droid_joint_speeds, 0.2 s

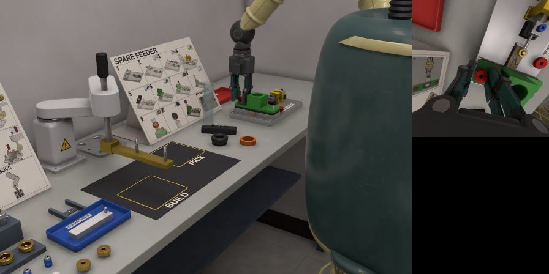R joints 149 32 -8 109 -37 -39 -87, 653 -496 925, 0 0 -100, -100 -3 0, 31. Torso joints 606. Base. Camera -132 960 1449, 50 -78 -38, -84 -54 0

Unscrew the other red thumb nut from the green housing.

[-0.08, -0.40, -0.28, 0.00, 0.76, 0.23, 1.47, 0.72, 0.000, 0.000, 0.000, 0.00]
